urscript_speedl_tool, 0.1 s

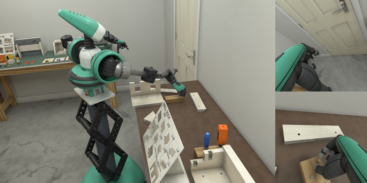R 287 924 1586, 11 98 13, 78 0 -63, 9, tips 15 30 124, 15 63 125, 6 43 74, -10 40 66, -21 39 60. L -181 633 1941, 13 98 11, -75 17 -64, 71, tips 15 12 123, 15 -104 124, 7 -44 74, -10 -40 66, -21 -39 59. Base. Camera 971, -4 48 88, 100 8 0

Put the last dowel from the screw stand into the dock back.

speedl(in_tool([-0.003, -0.003, 0.017, 0.00, 0.00, 0.00]), a=5) # right
rq_move(231) # right
set_thumb([0.000, 0.000, 0.000]) # right
set_index([0.000, 0.000, 0.000]) # right
set_middle([0.000, 0.000, 0.000]) # right
set_ring([0.000, 0.000, 0.000]) # right
set_little([0.000, 0.000, 0.000]) # right
speedl(in_tool([0.000, 0.000, 0.000, 0.00, 0.00, 0.00]), a=5) # left
rq_move(67) # left
set_thumb([0.000, 0.000, 0.000]) # left
set_index([0.000, 0.000, 0.000]) # left
set_middle([0.000, 0.000, 0.000]) # left
set_ring([0.000, 0.000, 0.000]) # left
set_little([0.000, 0.000, 0.000]) # left
set_base([0.000, 0.000, 0.00])
